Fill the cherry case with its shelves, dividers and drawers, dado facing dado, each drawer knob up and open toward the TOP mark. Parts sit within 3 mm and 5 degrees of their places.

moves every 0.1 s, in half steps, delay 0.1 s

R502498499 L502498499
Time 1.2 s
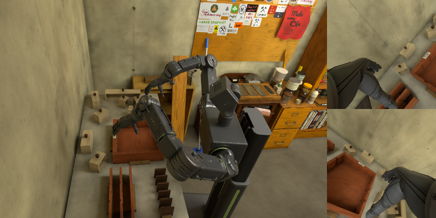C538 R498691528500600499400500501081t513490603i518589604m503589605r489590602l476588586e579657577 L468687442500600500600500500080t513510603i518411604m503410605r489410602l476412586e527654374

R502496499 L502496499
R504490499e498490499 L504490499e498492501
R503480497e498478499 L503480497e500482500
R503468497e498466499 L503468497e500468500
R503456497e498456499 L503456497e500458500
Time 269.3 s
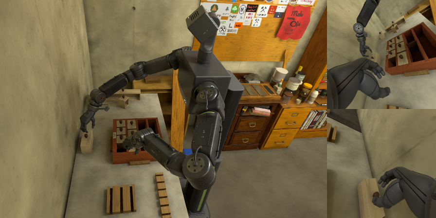C538 R404734490502600499437501422034t513516604i520563605m505562605r492534556l483533550e472670556 L477714438500600500567500426030t512482604i520440605m505439605r491466556l482467550e539652365

R478518503
hold
hold
hold
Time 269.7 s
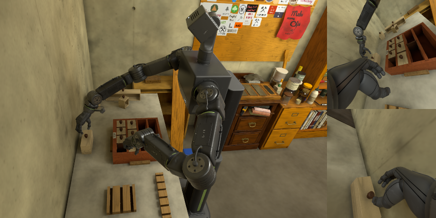C538 R401736490500600499435500424034t513516604i520563605m505562605r492534556l483533550e472670552 L477714438500600500567500426030t512482604i520440605m505439605r491466556l482467550e539652365

R502500501500500500500
hold
R502498501
R503500503
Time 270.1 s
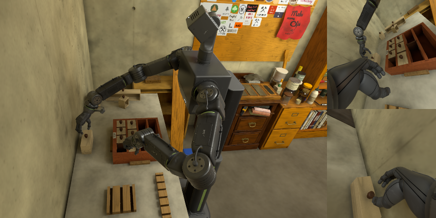C538 R401737490501600499435500424034t513516604i520563605m505562605r492534556l483533550e472671552 L477714438500600500567500426030t512482604i520440605m505439605r491466556l482467550e539652365

R503516503
R506536505
R505550503
R504552501t500502500i500497500m500498500
R504546501t500508500i500491500m500492500
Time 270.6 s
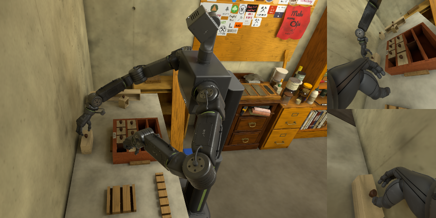C538 R401741491501600499435500424034t513516604i520563605m505562605r492534556l483533550e473673549 L477714438500600500567500426030t512482604i520440605m505439605r491466556l482467550e539652365

R504538501t500511500i500488500m500489500
R505526503t500511500i500491500m500489500
R503512503t500503500i500494500m500495500
Ri500498499m500500499
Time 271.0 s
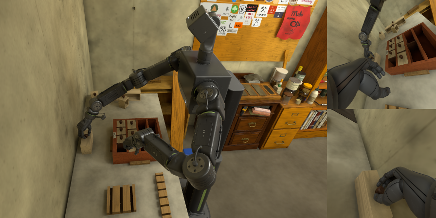C538 R401749491501600499435500424015t513525605i520552606m505553605r492534556l483533550e474675544 L477714438500600500567500426030t512482604i520440605m505439605r491466556l482467550e539652365

Rt501506497i499497498m500498498r500500498l500500499
Rt501513495i499494497m500495497l500500498
Rt501516494i499493498m500493497r500500497
Rt501514495l500500498
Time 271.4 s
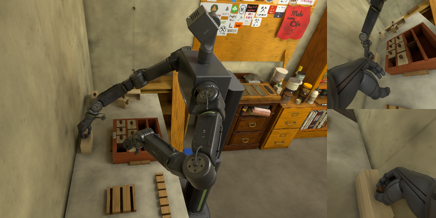C538 R401749491501600499435500424010t513527603i520550604m505551604r492534554l482533549e474675543 L477714438500600500567500426030t512482604i520440605m505439605r491466556l482467550e539652365

Rt501514495i499493498m500493497r500500498l500500498
Rt501516495i498492498r500500498
Rm499492497r500500498l501500498
Rt502517494i498492497r500500498
Rr500500498l500501498
Rt502518493i499491497r500500498l500500498
R502496501
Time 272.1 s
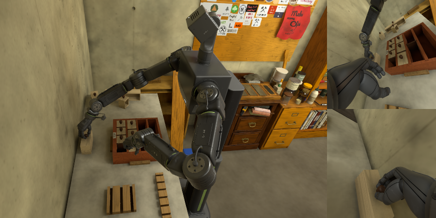C538 R401749491501600499435500424009t512528604i519549605m505550605r492534550l482534545e474676543 L477714438500600500567500426030t512482604i520440605m505439605r491466556l482467550e539652365

R502484501r500501498l500501499
R502468501
R502446501
R502428501
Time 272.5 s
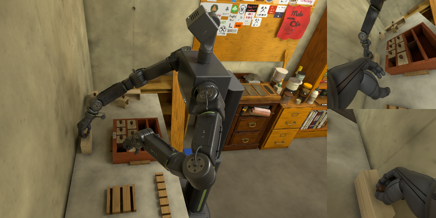C538 R401747490500600499435500424007t512529603i520549605m505549604r492535548l482534543e474675545 L477714438500600500567500426030t512482604i520440605m505439605r491466556l482467550e539652365

R504412501e483464549
R502400501r499501499l500501499e483456547
R502400501e485456542
R504408501e486462531
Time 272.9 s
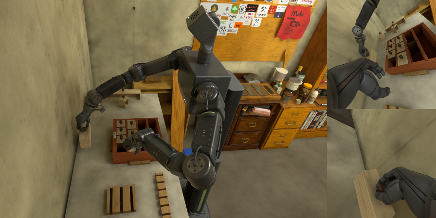C538 R401732490500600500435500424007t512529603i520549605m505549604r492535547l482535543e472670553 L477714438500600500567500426030t512482604i520440605m505439605r491466556l482467550e539652365

R504424501e489470520
R503442503e494476514
R502462501e495484506
hold
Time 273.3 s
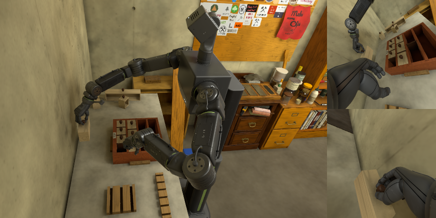C538 R401720490500600500435500424007t512529603i520549605m505549604r491536547l482535543e470664558 L477714438500600500567500426030t512482604i520440605m505439605r491466556l482467550e539652365

R502492501
hold
hold
R517498501498500501500
R534498500
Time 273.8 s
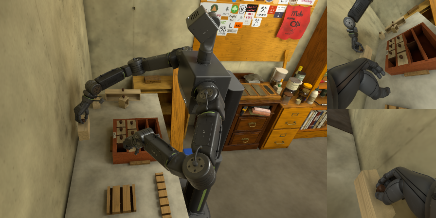C538 R401719490501600499435500424007t512529603i520549605m505549604r491536547l482535543e470663559 L477714438500600500567500426030t512482604i520440605m505439605r491466556l482467550e539652365

R559498501t503516494r500501500
R578496502500502500500
R602498500499502498500
R621498499
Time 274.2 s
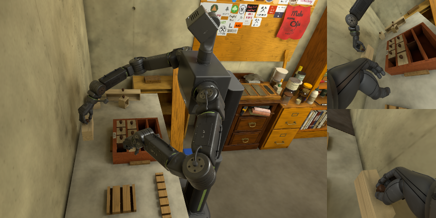C538 R408719490500600499435499424007t512529603i520549605m505549604r491536547l482535543e472664565 L477714438500600500567500426030t512482604i520440605m505439605r491466556l482467550e539652365

R635498497498502499500
R645498496498504499500e536516556
R651498496
R656498497497504497500
